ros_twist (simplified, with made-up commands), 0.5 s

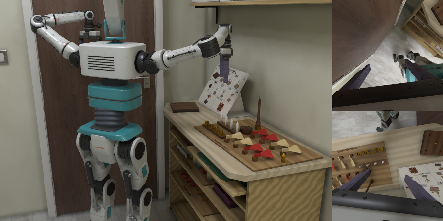R 335 -517 1122, 3 -1 -100, 89 46 2, 128. L 262 326 1196, 0 0 -100, 0 -100 0, 128. Base. Camera -1441 -1078 1492, 85 44 -29, 46 -89 -1

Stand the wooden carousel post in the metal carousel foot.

right_twist: {linear: {x: -0.025, y: -0.068, z: -0.013}, angular: {x: 0.03, y: 0.04, z: -0.38}}
right_gripper: {position: 0.128}
left_twist: {linear: {x: 0.000, y: 0.000, z: 0.000}, angular: {x: 0.00, y: 0.00, z: 0.00}}
left_gripper: {position: 0.128}
cmd_vel: {linear: {x: 0.000, y: 0.000}, angular: {z: 0.000}}
